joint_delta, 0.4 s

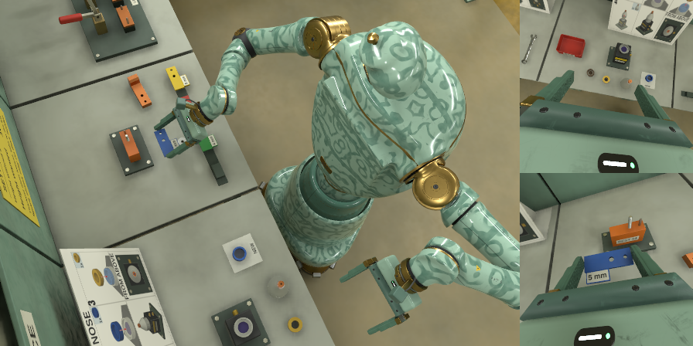R joints 30 43 -30 125 37 -92 -103, 548 -271 106, 82 -8 -57, -9 -100 0, 84. L joints 68 103 -26 139 120 -90 -115, 383 371 327, 65 -2 -76, -8 -100 -4, 110. Torso joints 311. Base. Camera 727 308 1376, -27 -27 -93, -86 50 11

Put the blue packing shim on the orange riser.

R557547516389548618408487 L501501499500500501499500 B500500500
